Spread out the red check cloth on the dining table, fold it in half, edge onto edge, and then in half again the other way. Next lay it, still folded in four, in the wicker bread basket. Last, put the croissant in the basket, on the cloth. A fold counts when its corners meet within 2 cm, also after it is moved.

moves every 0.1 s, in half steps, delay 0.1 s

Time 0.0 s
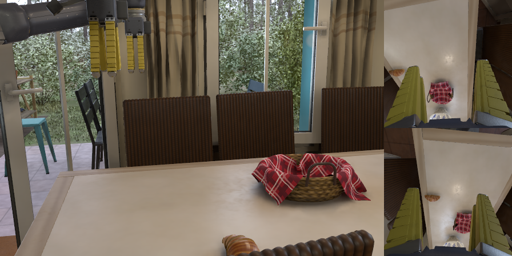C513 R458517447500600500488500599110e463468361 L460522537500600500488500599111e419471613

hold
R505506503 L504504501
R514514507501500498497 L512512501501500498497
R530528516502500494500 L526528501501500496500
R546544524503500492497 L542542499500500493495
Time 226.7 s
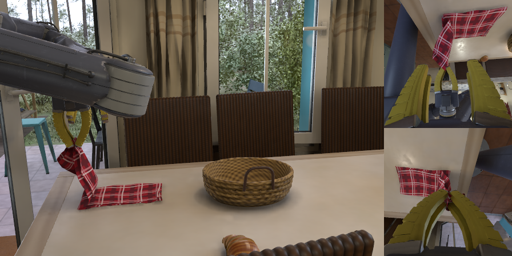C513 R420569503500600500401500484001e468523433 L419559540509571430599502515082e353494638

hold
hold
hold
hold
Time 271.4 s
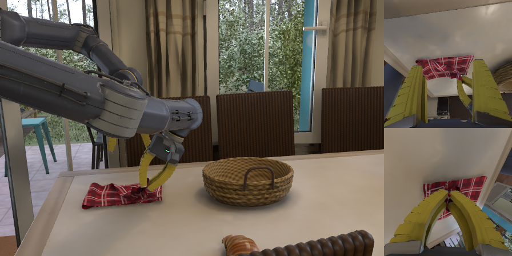C513 R466603510451587494414450486001e463533436 L449589550505593464599501515100e394497629

hold
hold
hold
hold
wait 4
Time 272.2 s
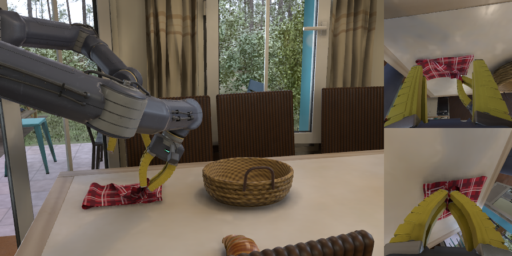C513 R466603510451587494414450486001e463533436 L449589550505593464599501515100e394497629

hold
hold
hold
hold
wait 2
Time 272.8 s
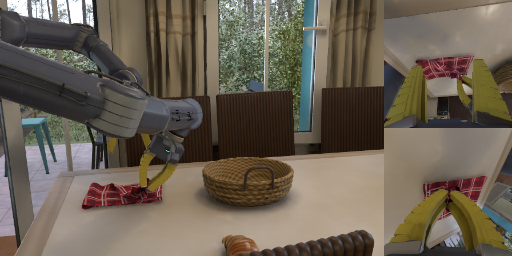C513 R466603510451587494414450486001e463533436 L449589550505593464599501515100e394497629

hold
hold
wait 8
R502500501
R504504501
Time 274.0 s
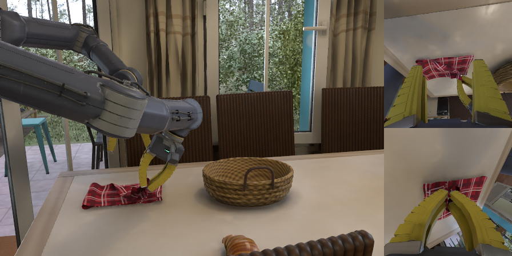C513 R466603510451587494414450486001e463533436 L449589550505593464599501515100e394497629

R509510501
R516518501
R518522502
R516520501
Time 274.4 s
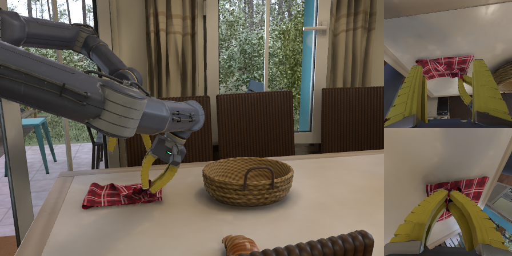C513 R468605510450587494414450486001e463534437 L449589550505593464599501515100e394497629

R512516501500500500515
R509508501
hold
hold
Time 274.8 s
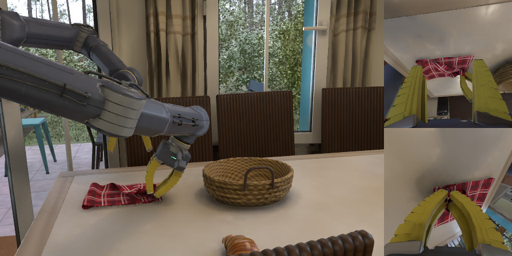C513 R471608510450586494415450486001e462534440 L449589550505593464599501515100e394497629

hold
hold
hold
R500498500
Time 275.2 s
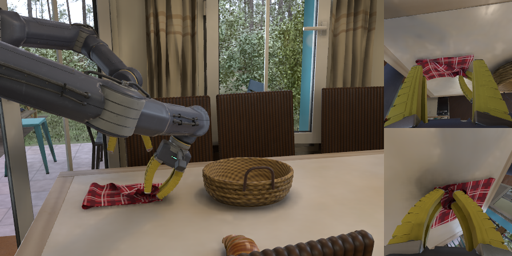C513 R471608510450587494415450486017e462534440 L449589550505593464599501515100e394497629

R500496500
R500494500
R502492501
R506486502
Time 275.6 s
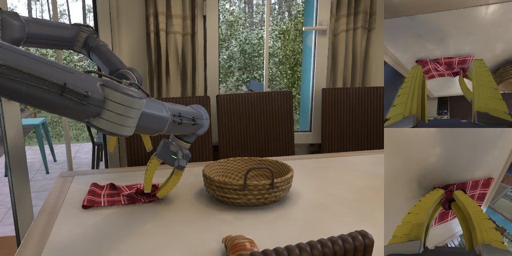C513 R471608510450587494414450486017e462534440 L449589550505593464599501515100e394497629

R511478502
R516470501
R518466502
R519468503502500497500
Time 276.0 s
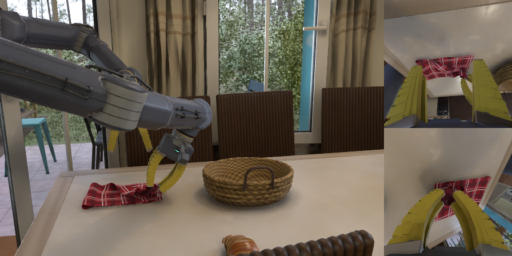C513 R473603511450587494414450486017e463531440 L449589550505593464599501515100e394497629

R519472501501500491508
R512472489501498484500
R504468476504498476523e520492434
R489470456506498470500e522502404
